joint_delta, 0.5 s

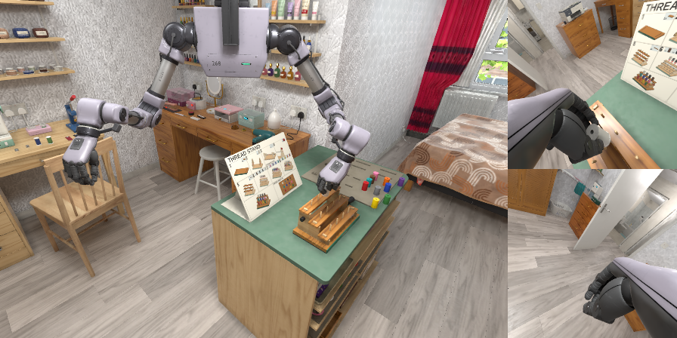R joints 11 25 104 18 -78 14, 530 -410 1058, 0 0 -100, 99 -14 0, 3, tips 15 37 125, 21 56 125, 5 55 125, -12 57 122, -30 57 109. L joints -6 38 105 60 -84 -39, 360 388 951, -27 9 -96, -59 77 24, 21, tips 15 -28 124, 22 -65 125, 5 -64 125, -12 -42 59, -27 -39 53. Torso joints 783. Base. Camera 1219 130 1510, -87 -3 -49, -4 100 2

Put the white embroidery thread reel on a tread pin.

R500500500501500500501t499501499i500500500m500501501r500500500l500500500 L538474490557428302485t501496499i500503500m500501500r500500501l500500501 B500500500
